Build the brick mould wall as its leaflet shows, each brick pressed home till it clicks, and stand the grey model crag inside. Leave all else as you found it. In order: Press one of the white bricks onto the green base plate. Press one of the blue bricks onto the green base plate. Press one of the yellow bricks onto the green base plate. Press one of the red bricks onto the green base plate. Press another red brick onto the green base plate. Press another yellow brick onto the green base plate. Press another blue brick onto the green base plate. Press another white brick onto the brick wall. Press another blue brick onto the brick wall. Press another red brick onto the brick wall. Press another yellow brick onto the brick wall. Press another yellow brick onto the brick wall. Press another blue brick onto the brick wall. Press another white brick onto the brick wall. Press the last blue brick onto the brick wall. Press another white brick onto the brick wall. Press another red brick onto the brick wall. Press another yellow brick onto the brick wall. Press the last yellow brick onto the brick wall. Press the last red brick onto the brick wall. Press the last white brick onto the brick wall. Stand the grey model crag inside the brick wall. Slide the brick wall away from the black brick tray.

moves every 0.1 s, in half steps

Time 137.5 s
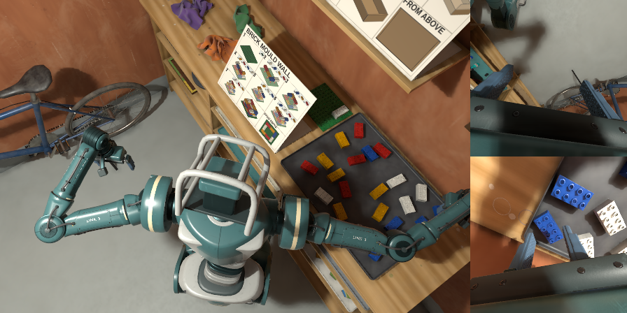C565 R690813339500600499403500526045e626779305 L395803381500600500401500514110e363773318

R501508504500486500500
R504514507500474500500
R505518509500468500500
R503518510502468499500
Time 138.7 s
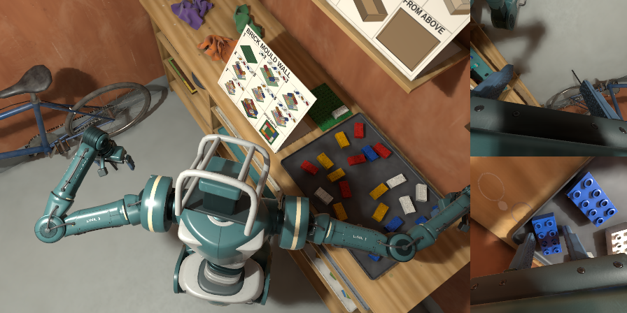C565 R691824342500600500400500495045e626780303 L395803381500600500401500514110e363773318

R500500500500500500477
hold
hold
hold
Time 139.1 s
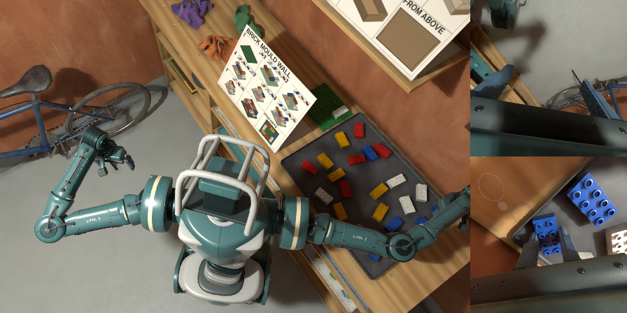C565 R690825342500600500400500495031e626780303 L395803381500600500401500514110e363773318

hold
hold
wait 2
R499470502
R491442511500502500500
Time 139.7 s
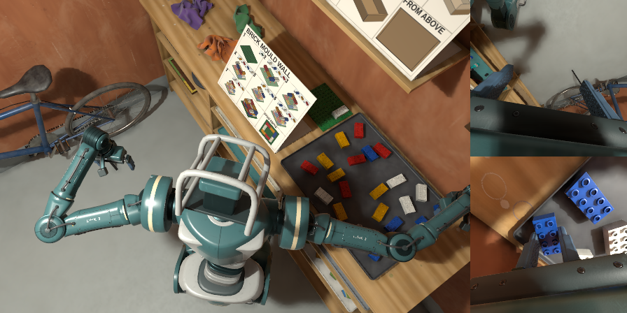C565 R690820342500600501400500495030e626780304 L395802381500600500401500514110e363773318

R467442537500510500500
R444460563500518500500
R429480578501524502500e502506506
R425492583501526504500
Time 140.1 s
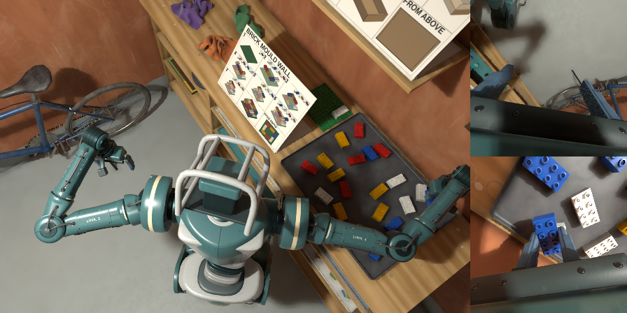C565 R678813355501600500400501509030e626780304 L395802381500600500401500514110e363773318

R424498588501526504500
R422500588501526502500
R421500586501526502500
R421500586501526502500
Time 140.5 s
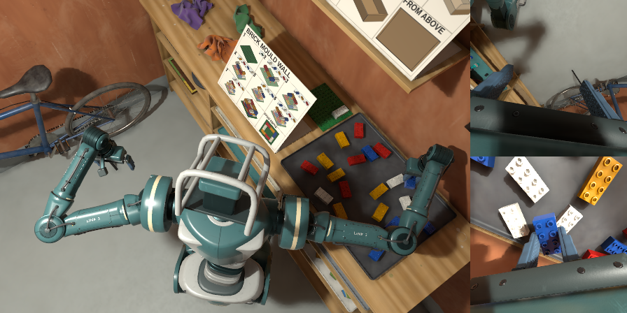C565 R662812373501600500404501528030e627778308 L395803381500600500401500514110e363773318

R421500586501526502500
R423500586501526502500
R423500586501526504500
R422498588501526502500
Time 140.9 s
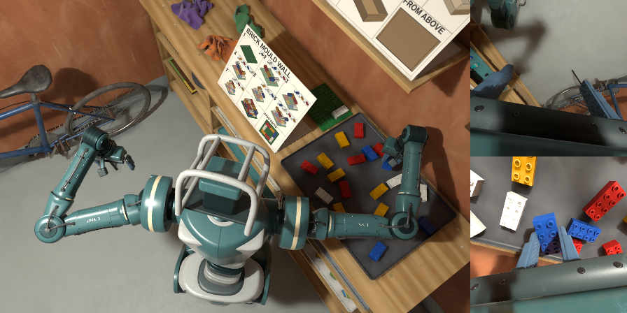C565 R646812392500600500411500546030e629774318 L395803381500600500401500514110e363773318

R425498583501526502500
R423498586501526502500
R425498585501526502500e492476571
R425498585500526500500e488472577
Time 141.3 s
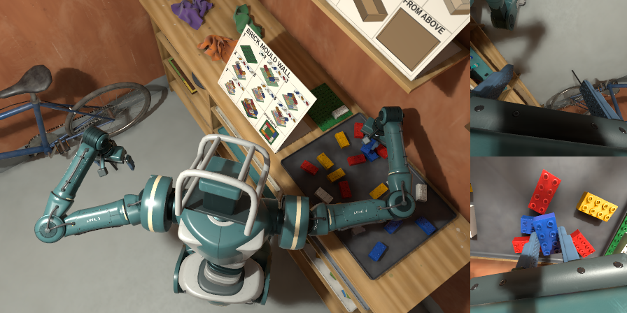C565 R631812408500600500420500560030e628770333 L395803381500600500401500514110e363773318

R425496583500526500500
R423500586500528500500
R423500586501528502500
R425498585501526502500
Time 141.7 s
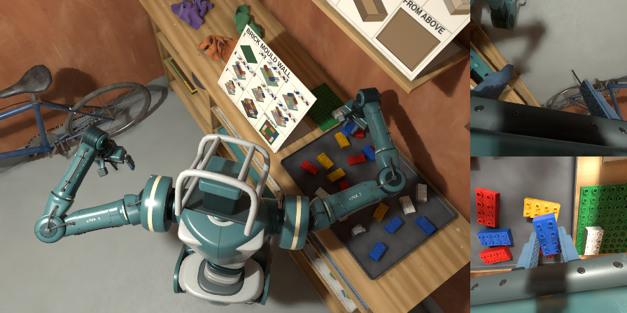C565 R613812428500600500435500576030e623765351 L395803381500600500401500514110e363773318

R429500582502524499500
R433504576502522499500e457486573
R450514557500516500500
R469520536500510500500
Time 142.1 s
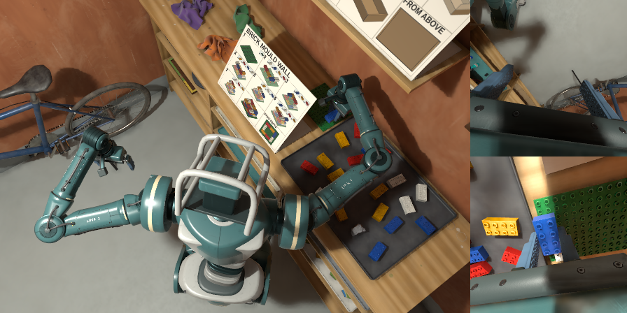C565 R601813442500600500447500585030e614763367 L395803381500600500401500514110e363773318

R484518517
R494508508
hold
hold
hold
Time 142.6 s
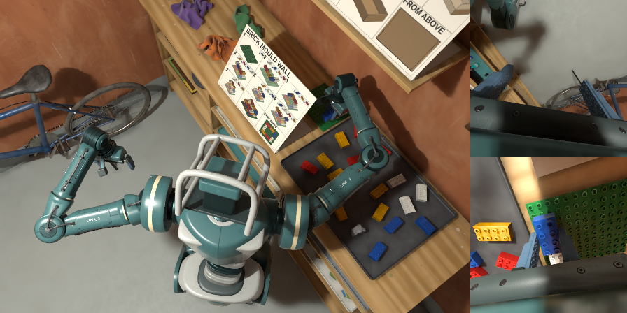C565 R599815444500600500447500585030e613764369 L395803381500600500401500514110e363773318

R498512501499500498500
R498522499496498495500
R498528499
R498528501
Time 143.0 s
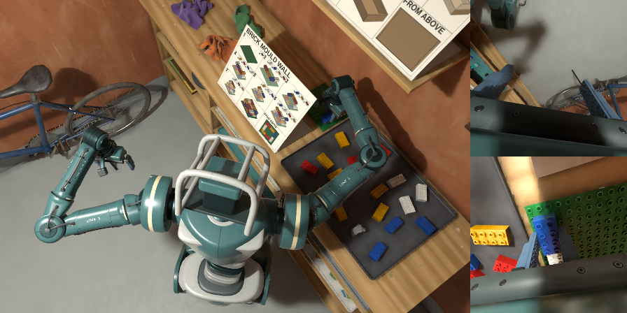C565 R599819443502600498447503585030e612765370 L395803381500600500401500514110e363773318

R501522502
R502516501
R502510499
R500508500
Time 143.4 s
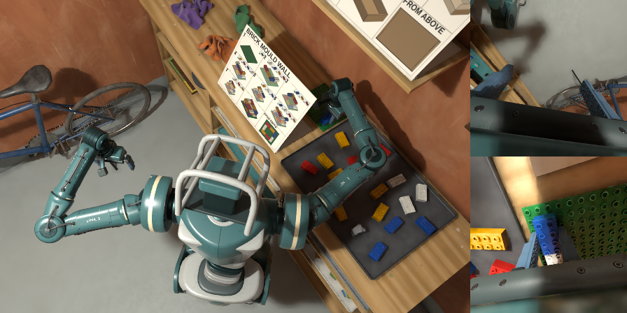C565 R599823444502600498447503585030e612767370 L395803381500600500401500514110e363773318

R500504500
hold
R500504500
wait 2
R500514500
R500522500
R500530500
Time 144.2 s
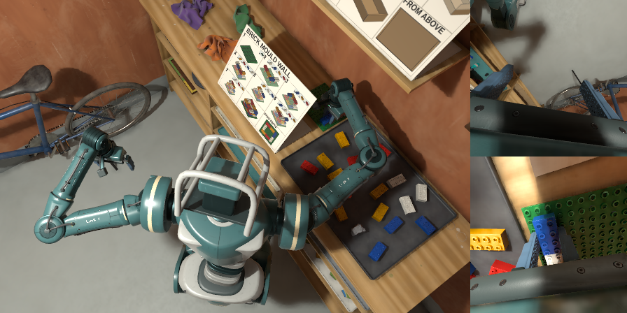C565 R599823444503600499447502585030e612767370 L395803381500600500401500514110e363773318

R500536500
R500534500
R500528500
R500516500
R500504500
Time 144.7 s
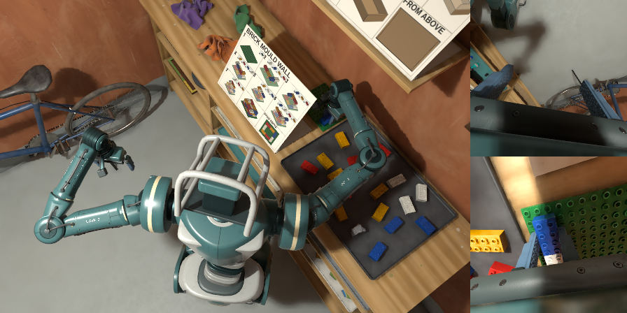C565 R599824444503600499447502585030e613768370 L395803381500600500401500514110e363773318

R500502500
hold
hold
R499502498498500501515
hold
